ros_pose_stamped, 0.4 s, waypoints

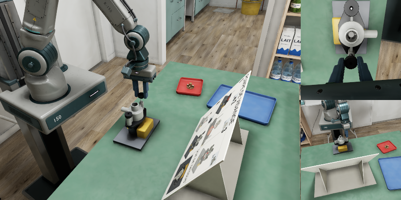R 417 155 154, 0 0 -100, -97 -24 0, 26. Camera 891 -442 674, -48 66 -59, 83 56 -4
pose: {position: {x: 0.4173, y: 0.1549, z: 0.1543}, orientation: {x: -0.787, y: 0.617, z: 0.002, w: 0.000}}
gripper: {position: 0.0258}

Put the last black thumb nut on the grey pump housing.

pose: {position: {x: 0.4161, y: 0.1540, z: 0.1490}, orientation: {x: -0.789, y: 0.615, z: 0.001, w: 0.001}}
gripper: {position: 0.0000}
